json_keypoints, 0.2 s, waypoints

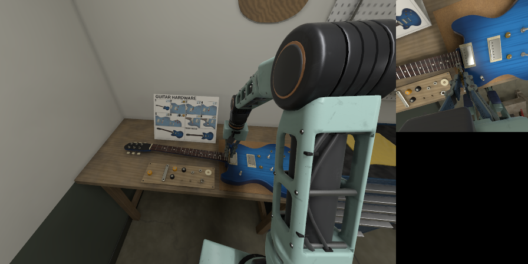R 475 121 139, 0 0 -100, 11 -99 0, 11. Base. Head 15 42. Camera 1 157 687, 72 19 -67, 26 -97 0
{"arm": {"points": [476.0, 120.4, 258.9, 473.7, 136.1, 139.0, 477.2, 105.4, 138.9]}, "base": [0.0, 0.0, 0.000], "head": [0.262, 0.733]}

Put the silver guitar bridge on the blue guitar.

{"arm": {"points": [489.7, 83.9, 257.9, 488.2, 96.3, 137.8, 491.1, 70.0, 138.0]}, "base": [-0.2, -0.1, 0.000]}
